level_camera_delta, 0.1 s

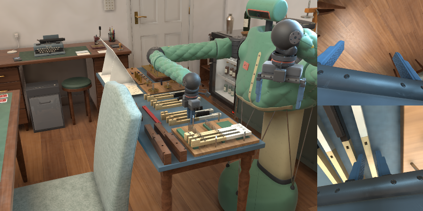R 153 722 1503, 0 100 0, 35 0 -94, 26. L 368 392 935, 0 100 0, 87 0 -49, 110. Camera 1557, -1 39 92, 100 2 0

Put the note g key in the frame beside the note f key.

R500499500500500500474 L500500500
